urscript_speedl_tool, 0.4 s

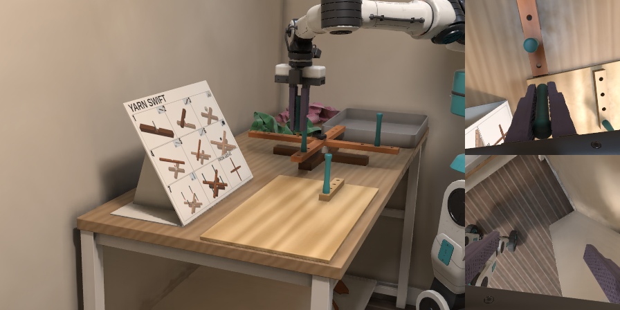R 958 126 2159, 0 100 0, 90 0 44, 128. L 188 361 1711, 1 100 0, 89 -1 -45, 16. Base. Camera 512, 1 25 97, 100 -2 0

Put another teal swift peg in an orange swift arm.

speedl(in_tool([0.000, 0.000, 0.000, 0.00, 0.00, 0.00]), a=5) # right
rq_move(0) # right
speedl(in_tool([0.140, -0.178, 0.031, 0.00, 0.01, -0.05]), a=5) # left
rq_move(238) # left
set_base([0.000, 0.000, 0.000])
